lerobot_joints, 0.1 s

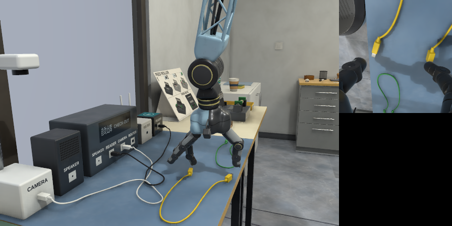R joints -6 50 -20 120 8 16 -5, 562 -161 58, -10 -21 -97, 98 -19 -6, 106, tips 0 -66 176, 30 125 157, 0 64 178, -30 123 158. Torso joints 604. Camera 603 678 382, 11 -97 -21, -99 -11 -1
{"j1.pos": -5.7, "j2.pos": 49.8, "j3.pos": -19.7, "j4.pos": 119.9, "j5.pos": 8.4, "j6.pos": 16.4, "j7.pos": -5.3, "grip.pos": 70, "thumb_x.pos": 0.0, "thumb_y.pos": -65.5, "thumb_z.pos": 175.9, "index_x.pos": 30.3, "index_y.pos": 124.8, "index_z.pos": 156.7, "middle_x.pos": 0.0, "middle_y.pos": 63.9, "middle_z.pos": 178.3, "ring_x.pos": -30.3, "ring_y.pos": 123.2, "ring_z.pos": 158.4, "t1.pos": 603.7}

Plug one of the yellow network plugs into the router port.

{"j1.pos": -4.9, "j2.pos": 49.6, "j3.pos": -19.1, "j4.pos": 119.8, "j5.pos": 8.4, "j6.pos": 17.0, "j7.pos": -5.8, "grip.pos": 84, "thumb_x.pos": 0.0, "thumb_y.pos": -78.0, "thumb_z.pos": 175.9, "index_x.pos": 30.3, "index_y.pos": 125.0, "index_z.pos": 156.1, "middle_x.pos": 0.0, "middle_y.pos": 76.0, "middle_z.pos": 178.3, "ring_x.pos": -30.3, "ring_y.pos": 125.5, "ring_z.pos": 156.1, "t1.pos": 603.7}
